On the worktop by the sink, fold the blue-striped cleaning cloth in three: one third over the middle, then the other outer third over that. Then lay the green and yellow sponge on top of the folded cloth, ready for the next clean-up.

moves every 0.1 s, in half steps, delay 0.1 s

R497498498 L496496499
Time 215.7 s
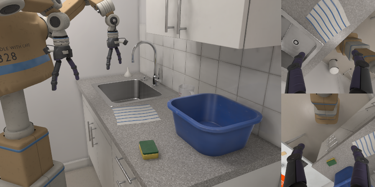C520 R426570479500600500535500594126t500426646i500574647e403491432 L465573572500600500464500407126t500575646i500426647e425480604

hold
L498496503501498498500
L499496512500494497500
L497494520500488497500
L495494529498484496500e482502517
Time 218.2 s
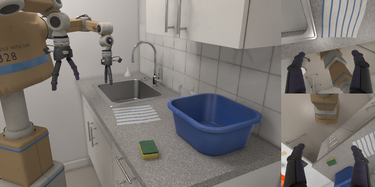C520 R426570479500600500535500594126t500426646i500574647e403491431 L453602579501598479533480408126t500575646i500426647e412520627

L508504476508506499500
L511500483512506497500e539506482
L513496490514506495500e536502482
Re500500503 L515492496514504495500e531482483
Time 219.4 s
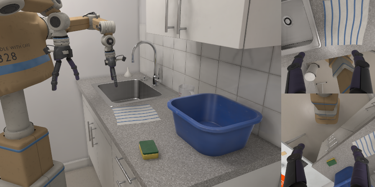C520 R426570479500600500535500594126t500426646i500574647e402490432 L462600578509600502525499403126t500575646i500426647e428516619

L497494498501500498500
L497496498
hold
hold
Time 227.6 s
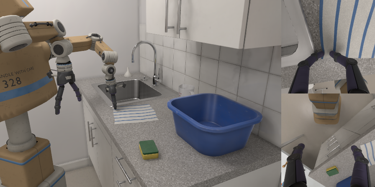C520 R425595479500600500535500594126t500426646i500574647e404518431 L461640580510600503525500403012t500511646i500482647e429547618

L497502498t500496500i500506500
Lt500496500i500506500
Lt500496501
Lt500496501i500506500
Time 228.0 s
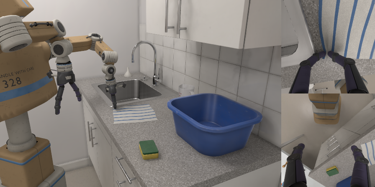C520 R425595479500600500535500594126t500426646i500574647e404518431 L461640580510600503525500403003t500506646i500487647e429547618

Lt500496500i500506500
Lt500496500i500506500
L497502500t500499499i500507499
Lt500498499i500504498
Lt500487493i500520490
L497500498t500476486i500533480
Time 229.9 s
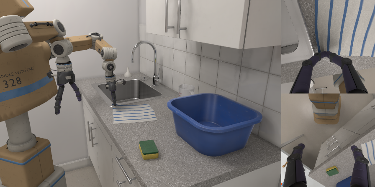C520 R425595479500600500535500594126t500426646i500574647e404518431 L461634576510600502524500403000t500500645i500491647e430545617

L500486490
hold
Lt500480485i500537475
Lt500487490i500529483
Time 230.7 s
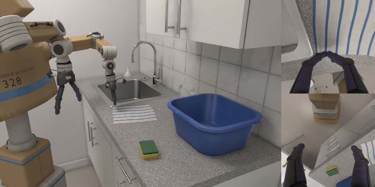C520 R425595479500600500535500594126t500426646i500574647e404518431 L462632575510600502524500403000t500503644i500492646e432545616

L504490448501510496500t500525502i500479502
L506486429502510494500t500523502
L508486420502510494500t500512500i500486501
L507488418501510496500t500503500i500495500e554474428
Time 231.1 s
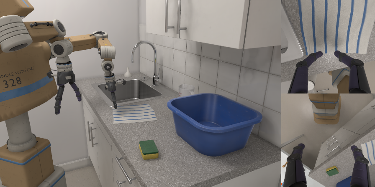C520 R426595479500600500535500594126t500426646i500574647e404518431 L464631563513599503518500402036t500528646i500475647e439543609

L507494418500508497500e550472425
L509496419500506497500e545480421
L508502420t500499500i500501500
L508504420
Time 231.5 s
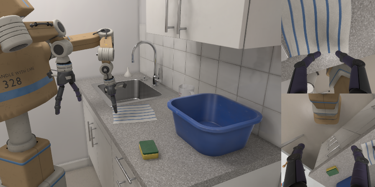C520 R426595479500600500535500594126t500426646i500574647e404518432 L466630546515599502512501401040t500528646i500472647e450538593

L506512436
L502518454
L498520476t500499501i500501500
L498516493
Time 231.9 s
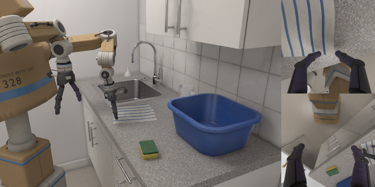C520 R426595479500600500535500594126t500426646i500574647e404518432 L468634534515599503512501401038t500528646i500473647e456539579

L497508500t500499500
hold
hold
hold
L498498499
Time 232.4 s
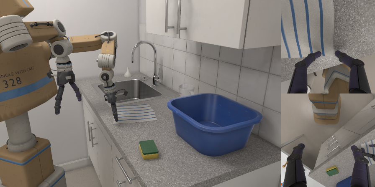C520 R425595479500600500535500594126t500426646i500574647e404518432 L468636534515599502512500401036t500527646i500474647e457541578

L500506500
L500514503499498502500
L499518502
L497514500500500500500
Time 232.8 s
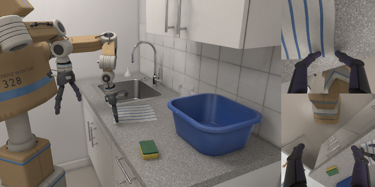C520 R425595479500600500535500594126t500426646i500574647e404518432 L468638534514599502513500401036t500527646i500474647e457542578

L498508499
L497506498
L496504499
L496504499
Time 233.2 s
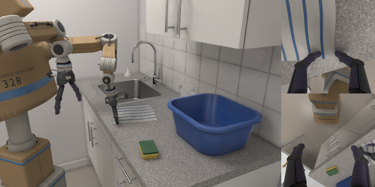C520 R425595479500600500535500594126t500426646i500574647e404518432 L468640534515599502513500401037t500527646i500473646e457544578

Li500501500
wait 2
Lt500496500i500504500
L496502499
hold
Lt500496500i500504500
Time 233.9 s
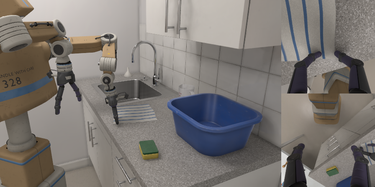C520 R425595479500600500535500594126t500426646i500574647e404518432 L468640534515599502513500401033t500525646i500475646e457544578

Lt500496500i500504500
Lt500496500
Lt500496500i500504500
Lt500495500i500504500
hold
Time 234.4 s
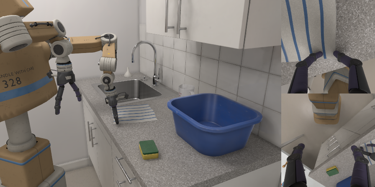C520 R425595479500600500535500594126t500426646i500574647e404518432 L469640534515599501513500401027t500522646i500478646e457544578

Lt500501500i500504501
Lt500501500i500504501
Li500504500
Li500505500
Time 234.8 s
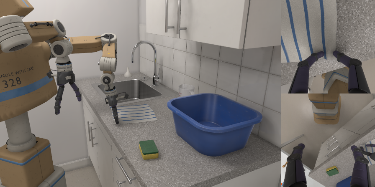C520 R425595479500600500535500594126t500426646i500574647e404518432 L468640534515599501513499401023t500522646i500482646e457544579

hold
Li500505500
Li500504500
Li500504500
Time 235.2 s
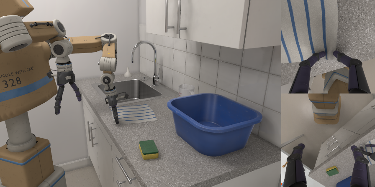C520 R425595479500600500535500594126t500426646i500574647e404518432 L468640534515599502513500401019t500522646i500486646e457544578

Li500504500
Li500504500
Li500504500
Li500504500
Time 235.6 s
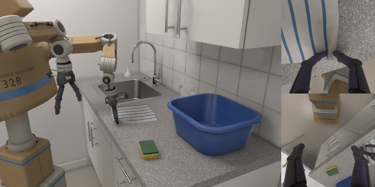C520 R425595479500600500535500594126t500426646i500574647e404518432 L468640534515599501513500401015t500522646i500490646e457544578

Lt500495499i500506498
Lt500484494i500520489
Lt500474488i500532478
Lt500474487i500532476
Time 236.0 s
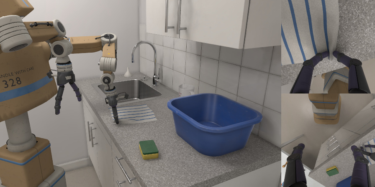C520 R425595479500600500535500594126t500426646i500574647e404518432 L468641534515599501513499401003t500518645i500498644e457544578

Li500530478
Li500529479
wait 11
L495486504
L496472509
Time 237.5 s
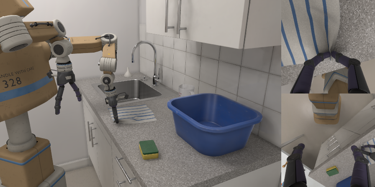C520 R425595479500600500535500594126t500426646i500574647e404518432 L468641534515599502513500401000t500515644i500500643e457544578

L493456520500496500500
L490448530500494500500t500482492i500523485
L486456545500492500500t500487495i500517491
L484472558502490501500t500484493i500520488
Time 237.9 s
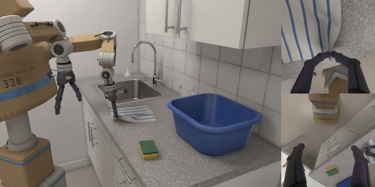C520 R426595479500600500535500594126t500426646i500574647e404518432 L467633538515599502515499401000t500515644i500500643e455540584

L483496562502488501500t500481491i500524484
L484512561503490500500t500482492i500523485
L488524546503494500500t500488496i500515492
L491528531500496500500t500490497i500512494
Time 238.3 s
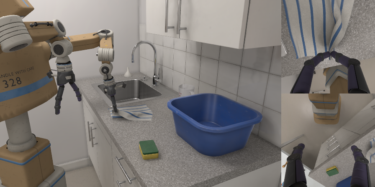C520 R425595479500600500535500594126t500426646i500574647e404518432 L464632551514599503522500403000t500515644i500500643e449540595

L494524518500496500500
L494516511i500513493
L495506504t500489496i500514493
hold
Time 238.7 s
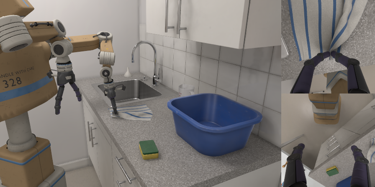C520 R426595479500600500535500594126t500426646i500574647e404518431 L463637556514599504525500403000t500515645i500499644e447543599

hold
hold
Li500515492
hold
hold
hold
hold
Lt500488495
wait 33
L499498492
L501498486
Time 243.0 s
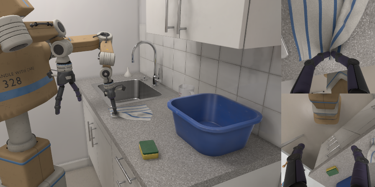C520 R426595479500600500535500594126t500426646i500574647e404518431 L463637556514599504525500403000t500515645i500499644e447544599

L502498481
L500498480
L499498484
L498498489
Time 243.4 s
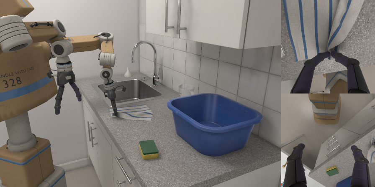C520 R426595479500600500535500594126t500426646i500574647e404518431 L464638552514599504525500403000t500515645i500499644e450544595

L499498494498502499500
hold
hold
hold
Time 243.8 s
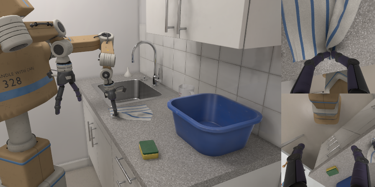C520 R425595479500600500535500594126t500426646i500574647e404518432 L465638551515599503524500403000t500515645i500499644e450544595

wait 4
Lt500493497i500507496
Lt500503500i500490501
Lt500510500i500477502
Lt500512501i500475502
hold
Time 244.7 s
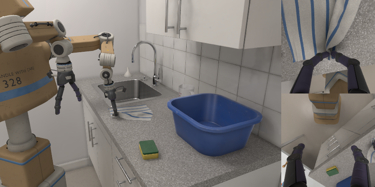C520 R426595479500600500535500594126t500426646i500574647e404518431 L465638551515599503524499403008t500517645i500492645e450544595

Li500491501
Lt500501500
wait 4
L496496499
L496484499
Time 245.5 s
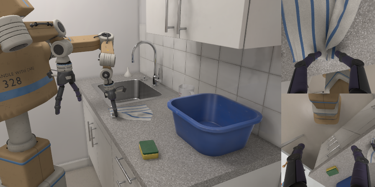C520 R426595479500600500535500594126t500426646i500574647e404518431 L465638551515599503524499403036t500527646i500474647e450544595

L498468499
L509450494501502498500e500468493
L527440491502506497500e501454488
L558452484502516494500e505460481
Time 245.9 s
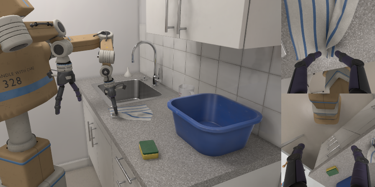C520 R425595479500600500535500594126t500426646i500574647e404518431 L466632551515599503523500403036t500527646i500474647e449540595

L584474478503524490500e509480479
L601488476502530487500e515502471
L605496474500530487500e514510475
L601502476500528487500
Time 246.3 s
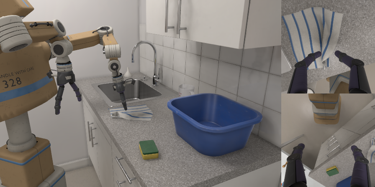C520 R426595479500600500535500594126t500426646i500574647e404518432 L482626547521598502508500400036t500527646i500474647e451535591

L598508477500526487500
L582520482500520490500
L561532489500512493500
L536530495
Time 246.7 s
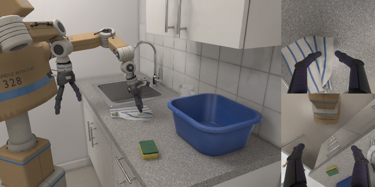C520 R426595479500600500535500594126t500426646i500574647e404518431 L503629543527596497490500400036t500527646i500474647e454538584

L520524497
L507512498
hold
hold
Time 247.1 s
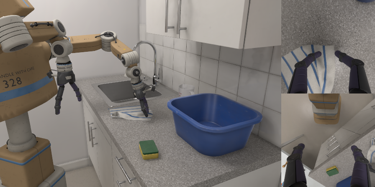C520 R426595479500600500535500594126t500426646i500574647e404518432 L509634542529596497488501401036t500527646i500474647e456542580

L497498498
L500508497498500499500
L502520497
L503524500
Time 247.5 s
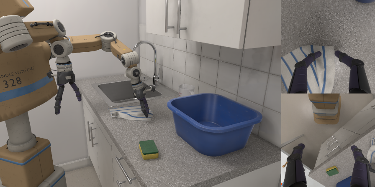C520 R425595479500600500535500594126t500426646i500574647e404518432 L509635542529596497488500401036t500527646i500474647e456542580

L501522498
L500516500
L498512499
L496508499
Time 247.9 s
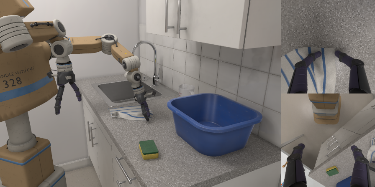C520 R426595479500600500535500594126t500426646i500574647e404518432 L510640542529596497488500401036t500527646i500474646e457545579

hold
L497504500
hold
hold
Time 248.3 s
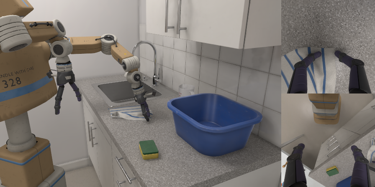C520 R425595479500600500535500594126t500426646i500574647e404518432 L510640542530595497488500401036t500526646i500474646e457546578

Lt500496501i500504501
hold
L496502499
Lt500494500i500506500
L497502500500500500500t500493499
Lt500493499i500506499
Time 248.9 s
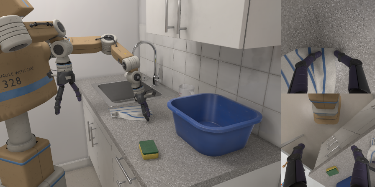C520 R425595479500600500535500594126t500426646i500574647e404518432 L510640542530595496488500401032t500523647i500475647e457546578

Lt500494500i500506500
Lt500495500
Lt500495500i500505500
Lt500494500i500505500
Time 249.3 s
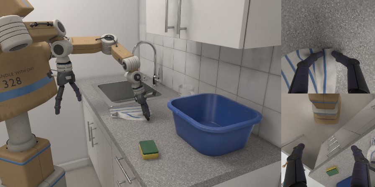C520 R425595479500600500535500594126t500426646i500574647e404518432 L510640542530595496488500401019t500517646i500480647e457546579

Lt500494500i500506500
L494502501t500495500
Lt500494500i500505500
Lt500494500i500506500
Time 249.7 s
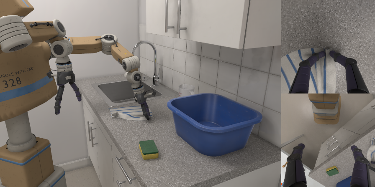C520 R425595479500600500535500594126t500426646i500574647e404518432 L510640542530595496488499401009t500511647i500486647e457546579

Lt500494500
Lt500494500i500506500
Lt500493499i500506499
Li500507499
